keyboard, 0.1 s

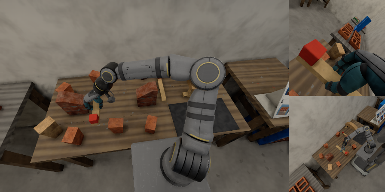R -225 516 296, -1 100 -7, -99 -2 -13, 26, tips 12 20 104, 18 58 105, 3 59 105. Base. Head -8 55. Camera 773, 0 82 57, 100 0 0

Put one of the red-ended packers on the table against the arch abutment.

> a3 f5 w2 x15
